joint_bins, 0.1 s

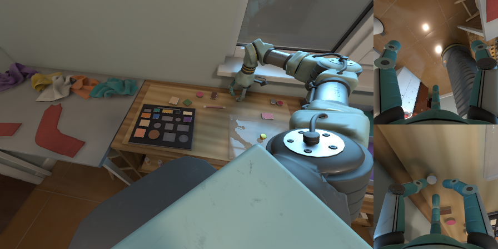R joints 57 76 -67 77 -123 95 65, 417 -596 53, 0 1 -100, 8 100 1, 36, tips 0 -28 146, 21 13 147, -21 12 147. L joints 131 70 -111 86 -131 138 -83, 425 510 343, -1 0 -100, 70 -71 0, 142, tips 0 82 147, 71 -41 147, -71 -41 147. Torso joints 355. Base. Head -34 54. Camera 85 -41 599, 48 -32 -81, -56 -83 0

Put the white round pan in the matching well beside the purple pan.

128 128 128 128 128 128 128 63 128 128 128 128 128 128 128 128 128 128 128 128 128 128 128 128 255 128 128 128 128 128 128 128 128 128 128 128 128 128 128 128
